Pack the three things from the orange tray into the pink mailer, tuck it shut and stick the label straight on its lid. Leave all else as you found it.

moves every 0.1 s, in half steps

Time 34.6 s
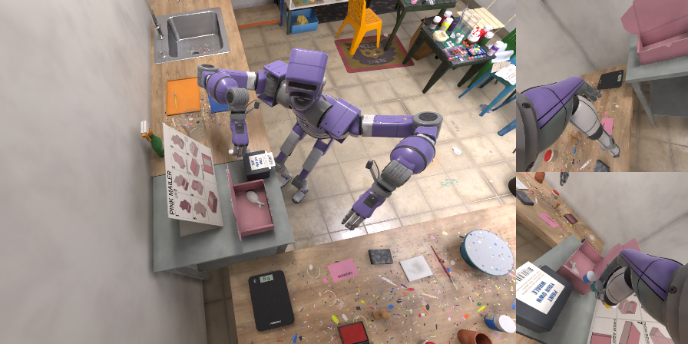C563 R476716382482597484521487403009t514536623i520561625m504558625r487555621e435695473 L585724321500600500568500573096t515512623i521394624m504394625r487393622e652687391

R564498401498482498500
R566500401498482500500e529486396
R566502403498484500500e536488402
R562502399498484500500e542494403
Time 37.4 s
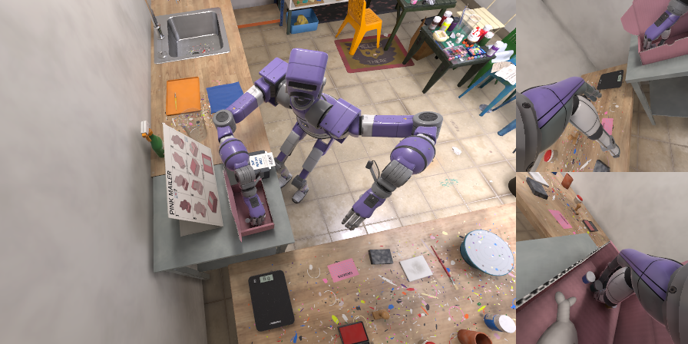C563 R490761326489597478548486414013t515533624i520563625m505560626r488553620e454719425 L585724321500600500568500573096t515512623i521394624m504394625r487393622e652687391

Rt500499500i500502500m500502500r500503501
Rt500494500i500506500m500507500r500508501
Rt500488500i500510500m500510500r500514500
Rt500488500i501508500m499508500r500510500
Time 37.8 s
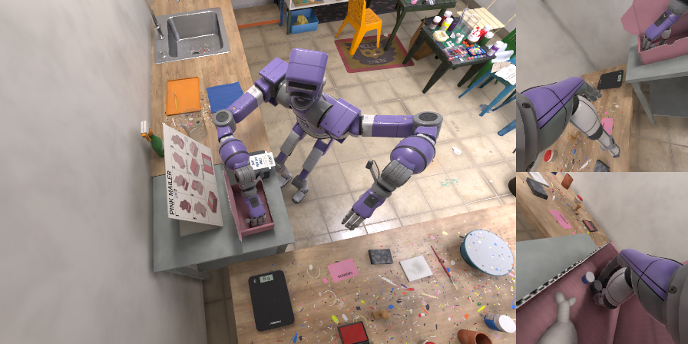C563 R490761326489597478548486414029t515526624i520571625m505568626r488564621e454719425 L585724321500600500568500573096t515512623i521394624m504394625r487393622e652687391

Rt501490500i501503500r500509500
Rt501493500i501498500
hold
Rt501498500i501500500
Rt501506500i500498500m500499499
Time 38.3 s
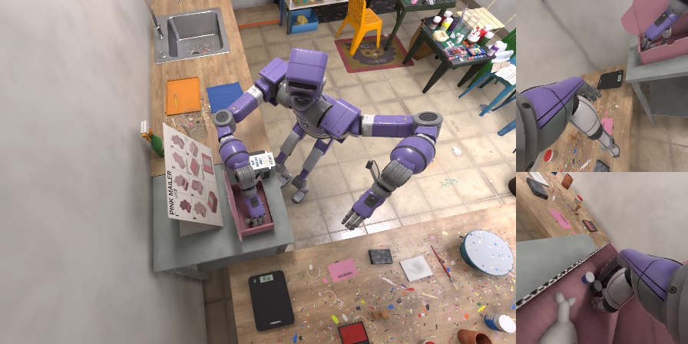C563 R490761326489597478548486414035t515521623i521571625m504570626r488570621e454719425 L585724321500600500568500573096t515512623i521394624m504394625r487393622e652687391

Rt501514499i500495499m500497499
Rt502520496i499491498m500495498
Rt500497501i500501500m500502500r500501500
R500500500t499490502
